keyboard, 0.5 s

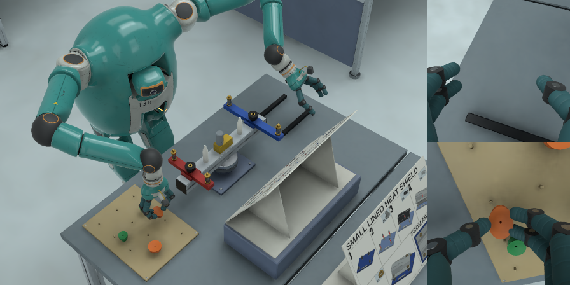R -215 1508 1134, 1 100 -1, -84 0 -55, 19, tips 0 -17 143, 12 20 145, -12 18 145. L 334 1460 1573, 67 67 -33, -46 1 -89, 90, tips 0 54 146, 12 -53 147, -12 -53 146. Base. Camera 1560, -2 73 69, 100 3 0

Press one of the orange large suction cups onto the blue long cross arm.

R> d52 r86 w31 k11 l12 x15
